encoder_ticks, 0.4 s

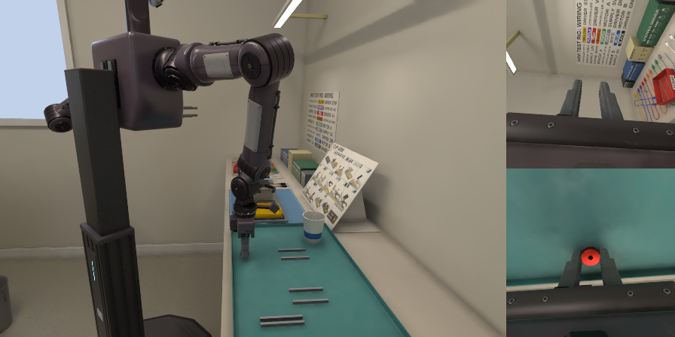R joints 50 96 -123 120 -19 -25 -43, 134 -395 886, 0 -1 -100, -68 -74 1, 24. L joints -49 34 28 141 -11 2 133, 446 262 1258, 94 -35 1, 1 0 -100, 24. Torso joints 916. Base. Camera -413 -919 1349, 72 65 -26, 67 -74 2
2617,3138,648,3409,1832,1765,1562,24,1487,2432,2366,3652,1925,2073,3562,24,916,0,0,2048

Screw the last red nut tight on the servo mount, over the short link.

2664,3176,772,3499,1635,1749,1470,18,1489,2433,2365,3652,1925,2072,3562,24,916,0,0,2048
